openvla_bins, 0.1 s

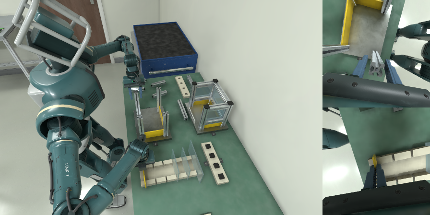R -88 276 845, -2 58 81, 98 -15 13, 4. L -142 -63 1015, 5 84 55, -98 15 -14, 43. Base. Camera 857, 0 -69 -73

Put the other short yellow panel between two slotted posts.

128 119 120 128 128 128 0 127 120 120 128 128 128 99 128 128 128
